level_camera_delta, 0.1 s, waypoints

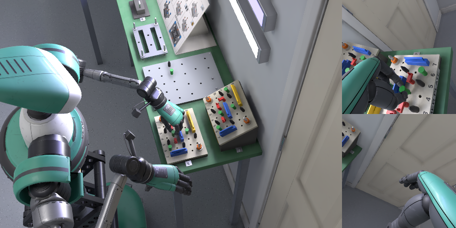R -70 1312 603, 0 100 0, 99 0 14, 96, tips 15 -12 123, 21 106 124, 4 106 125, -13 107 122, -28 104 102. L -61 1603 964, 6 100 -3, -84 6 55, 3, tips 16 -33 124, 16 -58 126, 7 -44 66, -10 -42 58, -21 -41 53. Base. Camera 1652, -4 84 55, 100 4 0

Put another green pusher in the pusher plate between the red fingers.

R500500500500500500500t500500500 L500502500500500502497t501492498i501509497m500500501r500501501l500500500 B500500500
